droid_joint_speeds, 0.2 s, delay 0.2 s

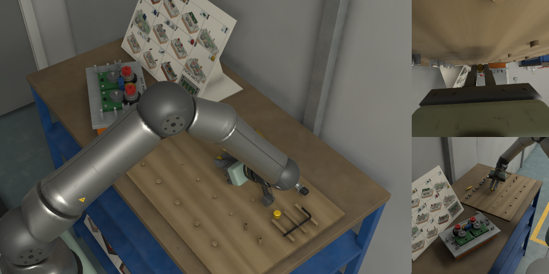R joints 16 46 -4 95 56 81 34, 549 17 47, -7 86 -50, -100 -9 0, 16. Torso joints 510. Base. Camera -39 -680 1040, 43 56 -71, 80 -61 0

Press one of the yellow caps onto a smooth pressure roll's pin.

[-0.46, -0.59, 0.02, 0.54, -0.04, -0.83, -0.09, 0.93, 0.000, 0.000, 0.000, 0.00]
